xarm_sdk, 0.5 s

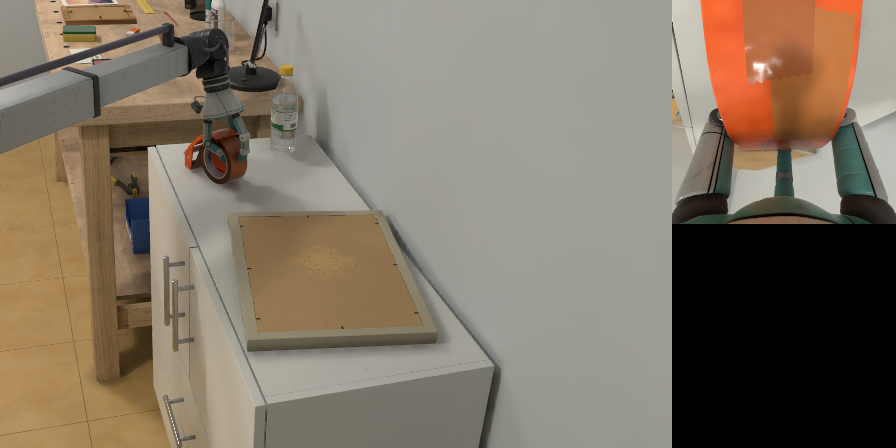R 816 532 74, 19 -29 -94, 98 1 19, 25, tips 0 -18 145, 18 9 146, -20 12 146. Camera 345 -1273 924, 33 82 -48, 94 -34 8
arm.set_servo_cartesian([816.4, 531.7, 74.2, 168.3, 16.7, 87.2])
arm.set_gripper_position(152)
arm.move_thumb(0.0, -18.0, 145.1)
arm.move_index(18.3, 8.9, 145.8)
arm.move_middle(-20.3, 12.4, 146.2)

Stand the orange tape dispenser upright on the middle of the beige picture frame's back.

arm.set_servo_cartesian([816.4, 531.4, 105.9, 168.2, 16.9, 87.1])
arm.set_gripper_position(61)
arm.move_thumb(0.0, -3.0, 137.8)
arm.move_index(-4.0, -0.3, 133.5)
arm.move_middle(4.6, -3.9, 131.2)
